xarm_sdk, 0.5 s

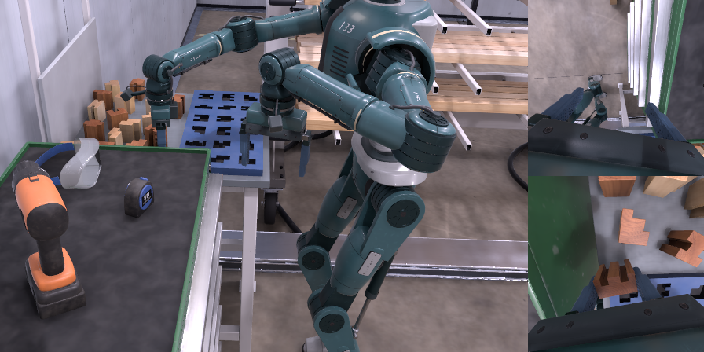R 567 -33 81, 1 0 -100, 12 -99 0, 57. L 300 340 233, 0 0 -100, 94 -34 0, 110. Base. Camera 408 1358 825, -7 -85 -52, -100 6 4
right.set_servo_cartesian([566.6, -32.6, 80.7, 180.0, -0.6, 7.1])
right.set_gripper_position(444)
left.set_servo_cartesian([300.5, 340.0, 233.2, 179.9, 0.1, 69.8])
left.set_gripper_position(850)
base.move(0.0, 0.0, 0.0)

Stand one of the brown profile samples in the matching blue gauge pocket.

right.set_servo_cartesian([550.1, -53.6, 90.5, 180.2, -0.3, -12.0])
right.set_gripper_position(407)
left.set_servo_cartesian([300.6, 339.7, 233.3, 179.9, 0.1, 69.8])
